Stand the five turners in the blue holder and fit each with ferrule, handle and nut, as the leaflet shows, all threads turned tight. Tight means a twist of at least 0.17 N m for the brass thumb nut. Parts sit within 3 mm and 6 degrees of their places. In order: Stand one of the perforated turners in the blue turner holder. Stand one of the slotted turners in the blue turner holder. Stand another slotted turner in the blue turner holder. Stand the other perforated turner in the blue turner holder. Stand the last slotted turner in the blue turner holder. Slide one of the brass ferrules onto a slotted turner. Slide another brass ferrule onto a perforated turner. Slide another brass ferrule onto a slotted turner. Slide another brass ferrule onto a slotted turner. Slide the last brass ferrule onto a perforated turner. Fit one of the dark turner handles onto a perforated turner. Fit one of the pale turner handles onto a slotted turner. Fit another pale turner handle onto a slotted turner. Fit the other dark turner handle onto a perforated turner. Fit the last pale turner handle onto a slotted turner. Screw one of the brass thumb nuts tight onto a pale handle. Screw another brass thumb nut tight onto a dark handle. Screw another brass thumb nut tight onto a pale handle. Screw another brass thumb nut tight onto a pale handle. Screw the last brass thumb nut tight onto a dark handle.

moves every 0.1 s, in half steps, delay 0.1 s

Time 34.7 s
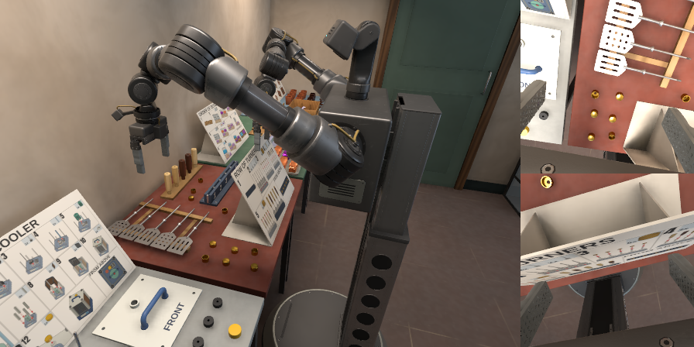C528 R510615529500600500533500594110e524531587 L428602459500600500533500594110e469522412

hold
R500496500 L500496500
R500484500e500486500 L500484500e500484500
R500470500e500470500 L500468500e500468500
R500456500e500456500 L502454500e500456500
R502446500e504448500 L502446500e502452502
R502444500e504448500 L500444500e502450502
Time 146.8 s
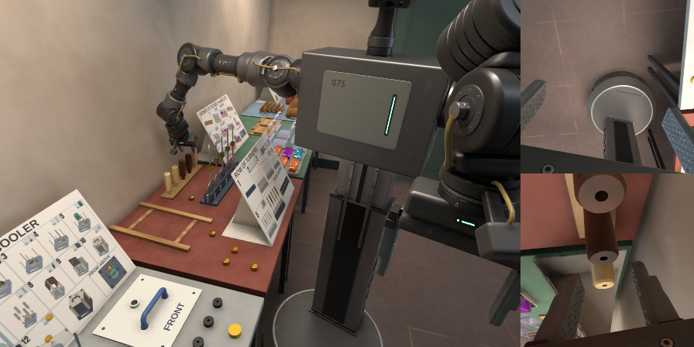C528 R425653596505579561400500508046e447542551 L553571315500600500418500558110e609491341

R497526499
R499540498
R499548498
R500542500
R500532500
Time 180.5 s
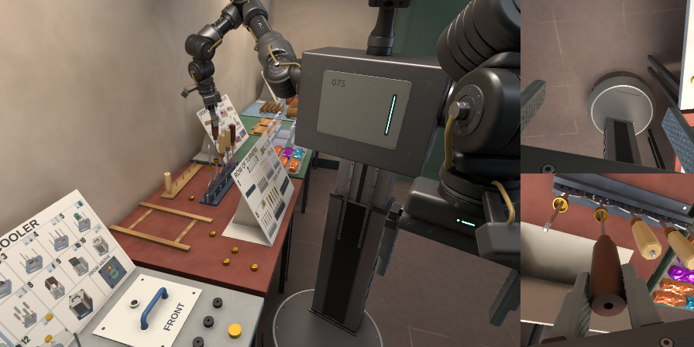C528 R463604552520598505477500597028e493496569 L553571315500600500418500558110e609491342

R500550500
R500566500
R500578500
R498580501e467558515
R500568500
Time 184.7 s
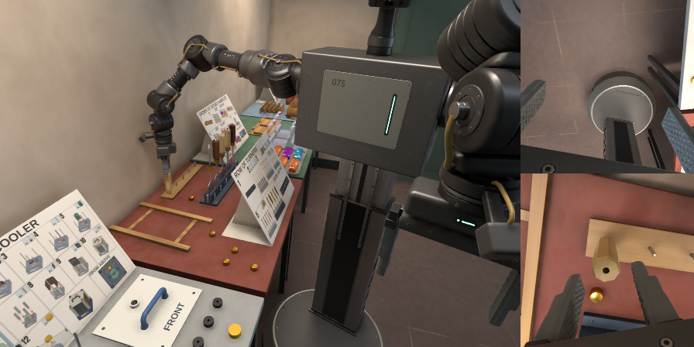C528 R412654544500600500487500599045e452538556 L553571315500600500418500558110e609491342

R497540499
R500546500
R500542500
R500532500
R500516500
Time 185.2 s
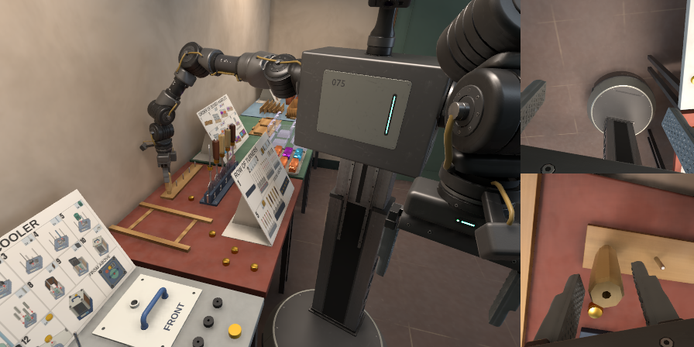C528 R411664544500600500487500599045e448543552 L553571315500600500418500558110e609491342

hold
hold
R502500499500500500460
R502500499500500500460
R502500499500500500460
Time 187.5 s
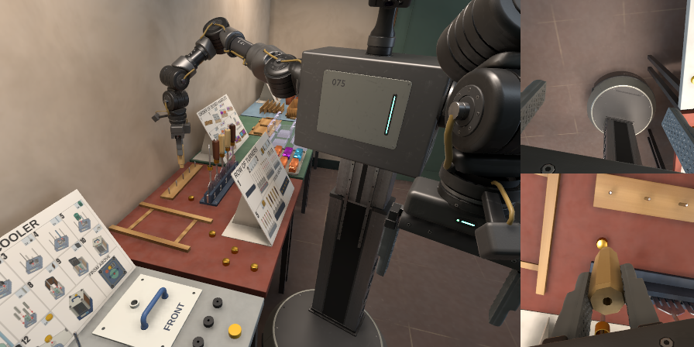C528 R430629540499600500488499599027e468523568 L553571315500600500418500558110e609491341

R581404482499504498500
R579408483
R573414483e571448514
R561430486
R543450490
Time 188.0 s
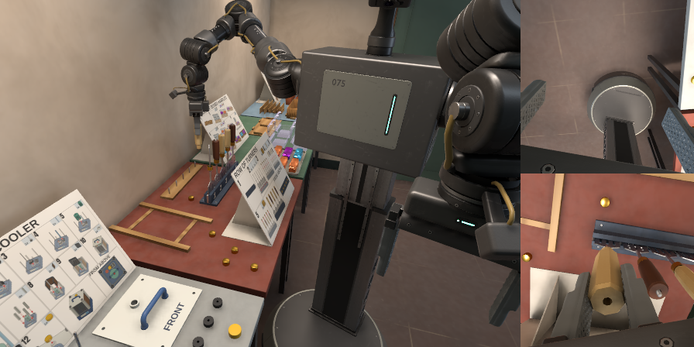C528 R450605536499600501490499599027e487508573 L553571315500600500418500558110e609491342

R523474493
hold
hold
hold
hold
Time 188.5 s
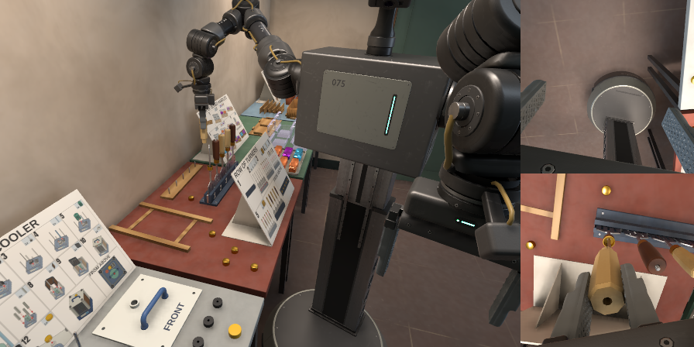C528 R454601535500600500490500599027e493504574 L553571315500600500418500558110e609491342

R513500501
R524502502
R525504503
R516504503
R507506502
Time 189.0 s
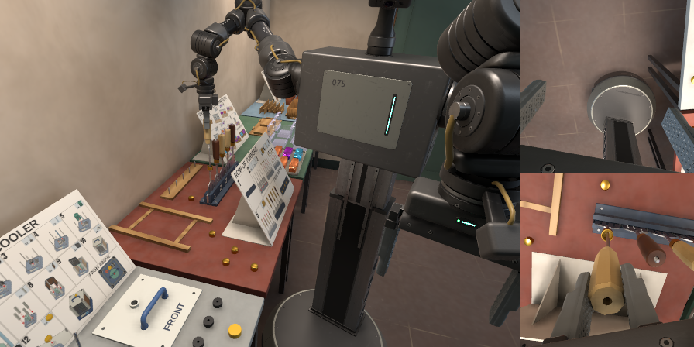C528 R457601535500600500490500599027e495503574 L553571315500600500418500558110e609491342

R500508500
R500512500
R500514500
hold
hold
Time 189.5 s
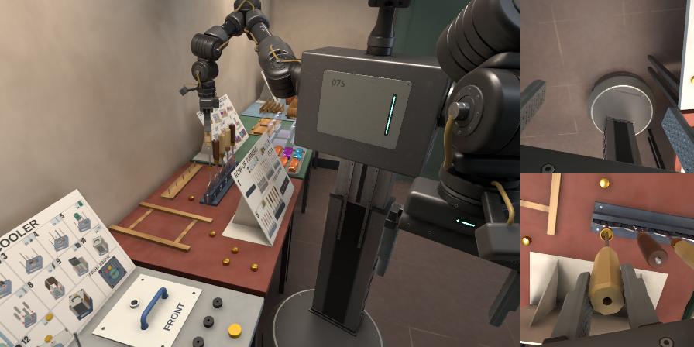C528 R458604536500600500490500599027e495505575 L553571315500600500418500558110e609491342

hold
R500512500
R500526500
R500550500
R500566500
R500578500
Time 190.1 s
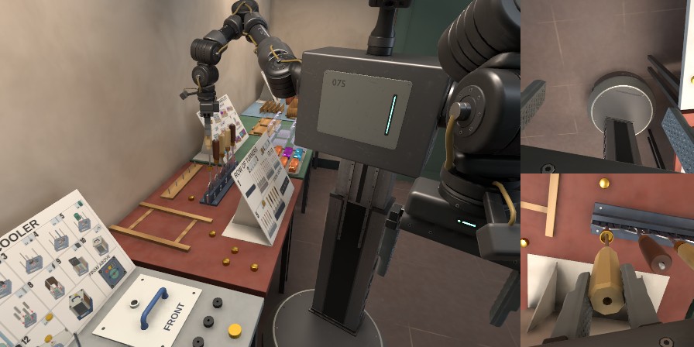C528 R458609536500600500490500600027e492508576 L553571315500600500418500558110e609491342

R500578500e465554504
R500566500e474548505
R500550500
R502534499
R502522499
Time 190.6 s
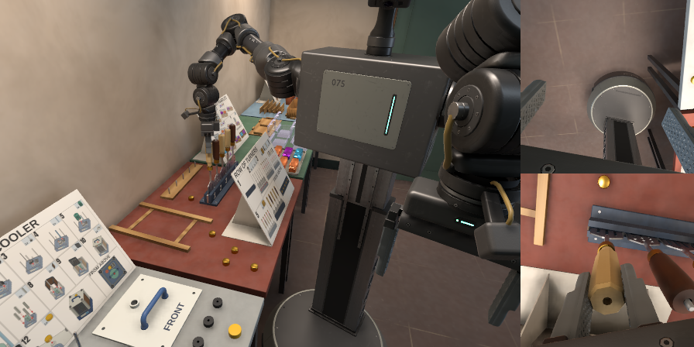C528 R458627536500600500490500599027e484520577 L553571315500600500418500558110e609491342

hold
R500502500
hold
hold
R500500500500500500519
hold
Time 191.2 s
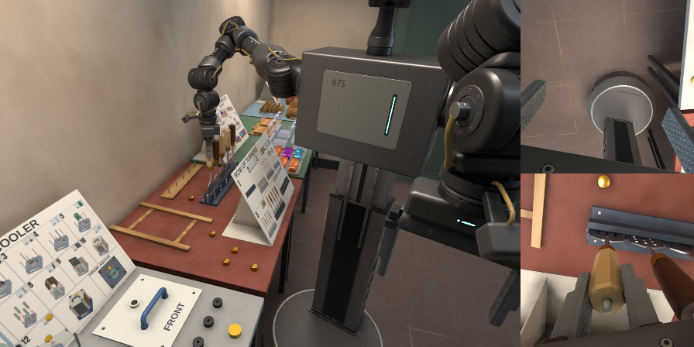C528 R458630536500600500490500599027e483522576 L553571315500600500418500558110e609491342

hold
hold
hold
R502500499
hold
hold
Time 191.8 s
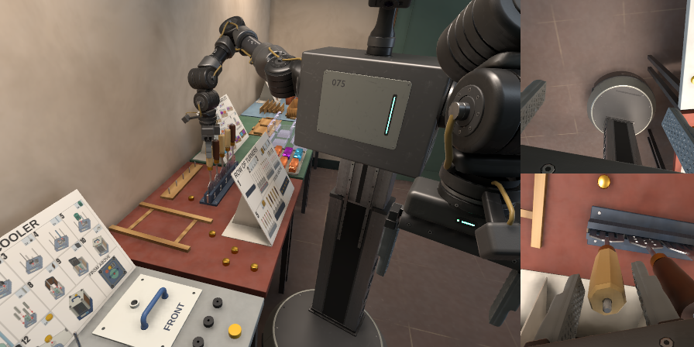C528 R458630535500600500490500600046e483522576 L553571315500600500418500558110e609491342

hold
R500478500
R500454500
R500436500
R500436494500496500500
R490456463499474498500e482486486
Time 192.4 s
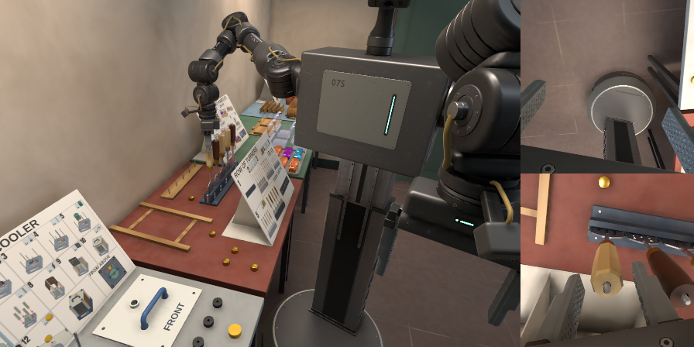C528 R458622535500600500490500599046e486517576 L553571315500600500418500558110e609491342

R481482426498448494493e430516468
R474514397497428493500
R476536385497422493500
R488552383496422495500
R499560385497424497500
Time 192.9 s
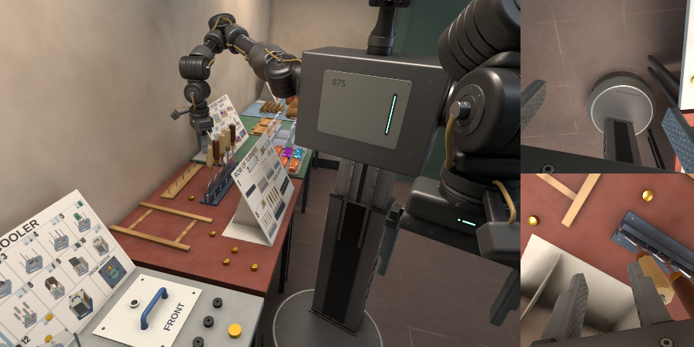C528 R454620517504600499448502585039e469521568 L553571315500600500418500558110e609491341

R513566393496430500500
R522570393496434500500
R528574398496436501500
R531576401496438501500
R535576406497438503500
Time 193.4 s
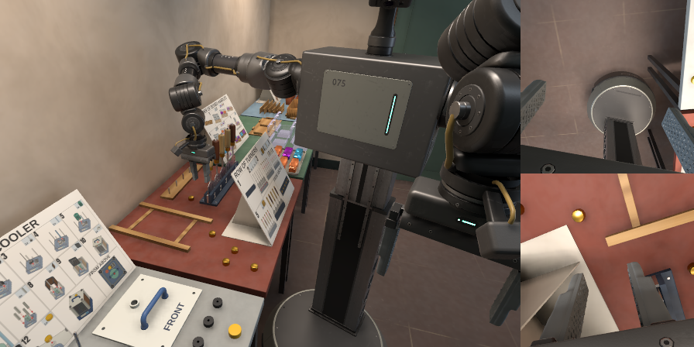C528 R457637489506600499408506539039e443544545 L553571315500600500418500558110e609491342

R541576404497438503500
R546576406497440503500e471592376
R546578408497440503500e479572369
R546576408498440505500e487562364
R548576411498440505500e501560365
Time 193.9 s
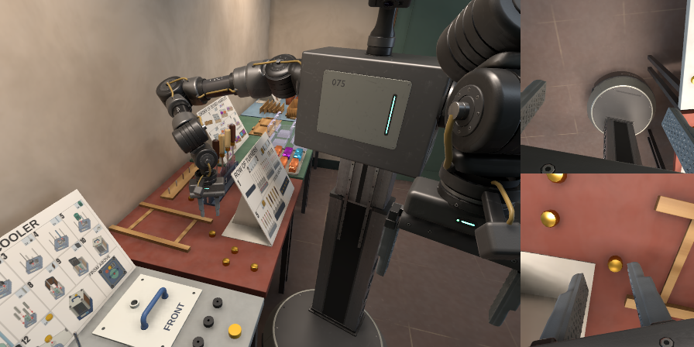C528 R467657466504600499401504486039e434569515 L553571315500600500418500558110e609491342

R547574416500442504500
R546568423500446504500
R541556438500454504500
R530540455499466503500
R515522477
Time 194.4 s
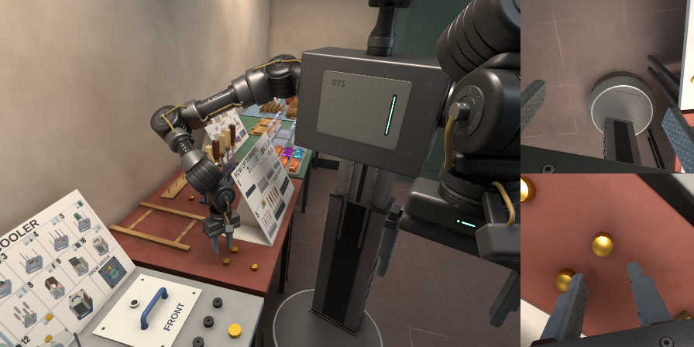C528 R478675445501600500419501441039e437584485 L553571315500600500418500558110e609491342

R505508492498494501500
hold
R501498502500500500500
hold
hold
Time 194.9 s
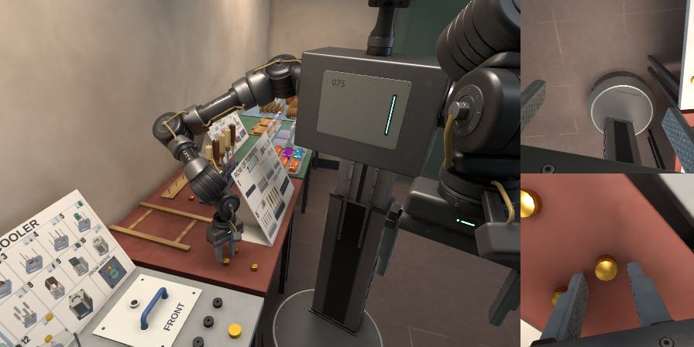C528 R480677442500600500424500435039e439587482 L553571315500600500418500558110e609491342

R500512500
R501524502
R501532502
R500530500
R500520500
